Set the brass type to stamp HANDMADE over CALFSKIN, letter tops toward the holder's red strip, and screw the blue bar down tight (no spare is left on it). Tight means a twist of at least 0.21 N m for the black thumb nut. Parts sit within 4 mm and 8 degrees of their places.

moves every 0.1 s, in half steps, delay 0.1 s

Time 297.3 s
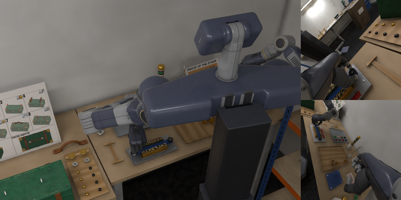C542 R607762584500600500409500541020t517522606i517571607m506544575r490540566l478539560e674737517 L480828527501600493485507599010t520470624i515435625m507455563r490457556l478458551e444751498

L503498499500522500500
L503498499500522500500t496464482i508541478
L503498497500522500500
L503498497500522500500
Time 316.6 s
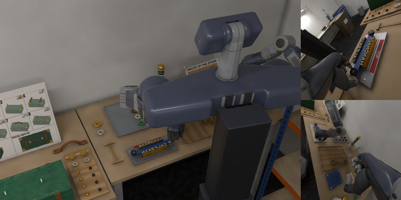C542 R607762584500600500409500541020t517522606i517571607m506544575r490540566l478539560e674737517 L524827548499600494518507598022t515479624i515428625m506457573r490460564l478461556e479751533

L492500499500426500500r500500502l501500502e453520460
L496500499500422500500r500500501e453520453
L499500497501422498500l500500502
L499500497501432498500
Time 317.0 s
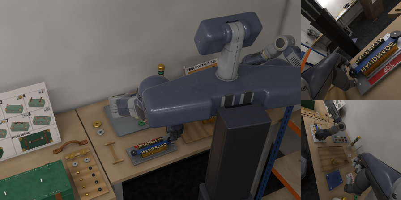C542 R607761584500600500409500541020t517522606i517571607m506544575r490540566l478539560e674737517 L523828548502600494463507593021t515479624i515428625m506457574r490460566l479461558e469755525

L498498499500460500500
hold
hold
hold
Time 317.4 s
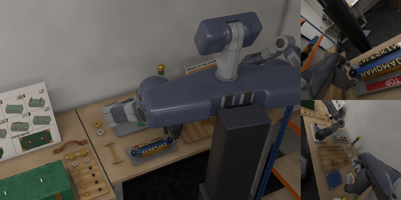C542 R607761584500600500409500541020t517522606i517571607m506544575r490540566l478539560e674737517 L522827548504600494441507581021t515479624i515428625m506457574r490460566l479461559e464759517

Lt500496500i500505500
hold
Lt500496500
Lt500496500i500505500
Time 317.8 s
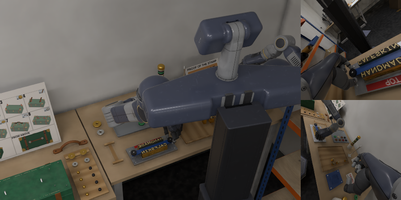C542 R607762584500600500409500541020t517522606i517571607m506544575r490540566l478539560e674737517 L522827548504600494442507581016t515476624i515432625m506457574r490460566l479461559e464759517

Li500505500
Lt500497500i500505500
L499500497t500493498i501509497
Lt502477492i504523491m500500498r500500497l500500498
Lt504464484i507536482m500500497l501500497
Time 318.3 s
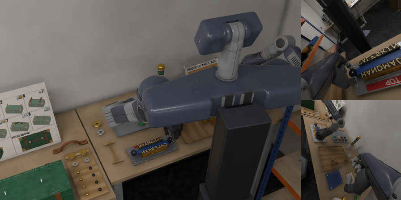C542 R607762584500600500409500541020t517522606i517571607m506544575r490540566l478539560e674737517 L523827548504600494442507581012t515473624i515435625m506457574r490460566l479461559e464759517

Lt504461482i507537480r500500497
Li507538480m500500497r500500497l501499497
Lm500500497r500500497
Lm500500497l500500498
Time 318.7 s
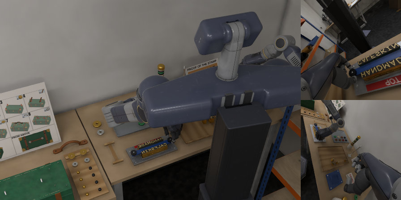C542 R607762584500600500409500541020t517522606i517571607m506544575r490540566l478539560e674737517 L522828548504600494442507581010t516471624i515436625m506456570r490460562l479460556e464759517

Lm500500497r500500497l500500498
hold
Lm500500497r500499497l500499498
hold
Lm500500497l500499498
Lm500499498r500499499
hold
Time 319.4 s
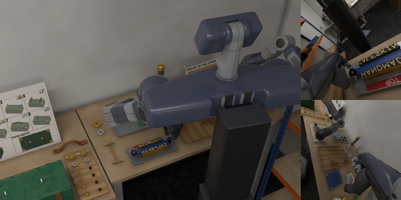C542 R607762584500600500409500541020t517522606i517571607m506544575r490540566l478539560e674737517 L522828548504600494442507581010t516471624i515436625m506456564r490459557l478459552e464759517

hold
L499498497500506500500m500499499r499499499l500499499
L499498497500516500500
L499498497500524500500
L499498497500528500500e515486529
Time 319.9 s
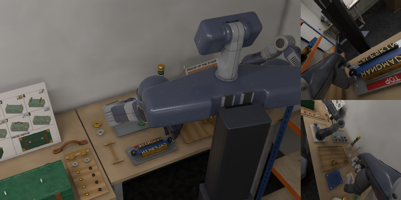C542 R607762584500600500409500541020t517522606i517571607m506544575r490540566l478539560e674737517 L522828548504600494446507584011t516471624i515436625m506455563r490458556l478458551e465758518

L499498497500528500500
L497498497500528500500
L497498497500520500500t499463483r500499500
hold
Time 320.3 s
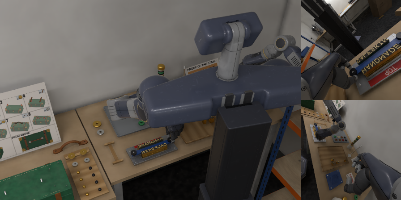C542 R607762584500600500409500541020t517522606i517571607m506544575r490540566l478539560e674737517 L523828548503600494464507593010t519471624i515436625m506455563r490458556l478458551e468756523

hold
L493500495500502500500
L493500495500510500500
L493498495500518500500t499463483
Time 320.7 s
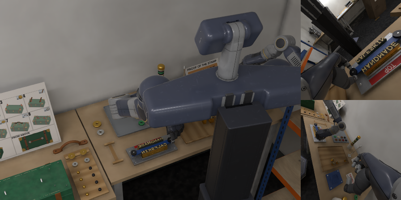C542 R607762584500600500409500541020t517522606i517571607m506544575r490540566l478539560e674737517 L523828548503600494468507594010t518470624i515436625m506455563r490457556l478458550e469756524

L493498495499520502500
L493500495499522502500
L493500495500522500500
L493498495500520500500t498464483i508539479
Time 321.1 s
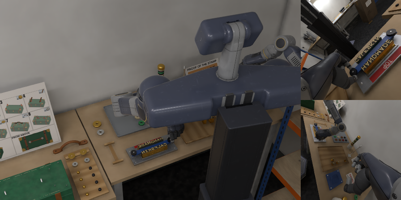C542 R607762584500600500409500541020t517522606i517571607m506544575r490540566l478539560e674737517 L523828548502600493481507598010t518470624i515436625m506455563r490457556l478458550e472755527

L493498495499514502500
Le505490510
hold
hold
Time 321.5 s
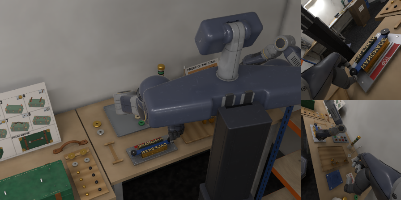C542 R607762584500600500409500541020t517522606i517571607m506544575r490540566l478539560e674737517 L523828548501600493490507599010t518470624i515436625m506455563r490457556l478458550e473754529

L493498495500510500500
L493498495500520500500
L492498497499524502500t498464483
L492498497499522502500
